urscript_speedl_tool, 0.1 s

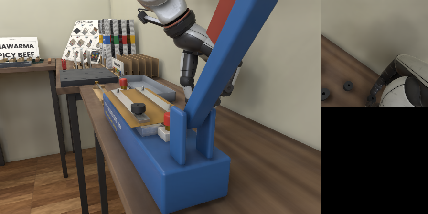R 104 177 548, 0 100 0, 93 0 37, 6, tips 21 47 176, 22 85 178, 9 64 89, -14 61 80, -31 59 73. Base. Camera 205, 0 31 95, 100 0 0

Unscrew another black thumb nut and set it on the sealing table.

speedl(in_tool([0.000, 0.000, 0.000, 0.00, 0.00, 0.00]), a=5)
rq_move(255)
set_thumb([0.000, 0.000, 0.000])
set_index([0.000, 0.000, 0.000])
set_middle([0.000, 0.000, 0.000])
set_ring([0.000, 0.000, 0.000])
set_little([0.000, 0.000, 0.000])
set_base([0.000, 0.000, 0.00])
